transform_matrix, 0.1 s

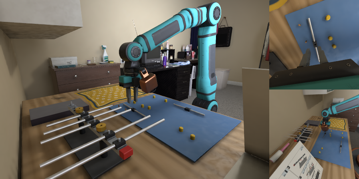R 614 -211 69, 0 0 -100, -95 31 0, 26. Base. Camera 1112 200 303, -75 -60 -27, -62 79 -3
matrix: -0.312 -0.950 -0.001 0.614 -0.950 0.312 0.003 -0.211 -0.003 0.002 -1.000 0.069; gripper: 0.026
base: 0.000 0.000 0.000

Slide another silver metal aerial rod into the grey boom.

matrix: -0.314 -0.949 -0.001 0.608 -0.949 0.314 0.003 -0.211 -0.002 0.002 -1.000 0.056
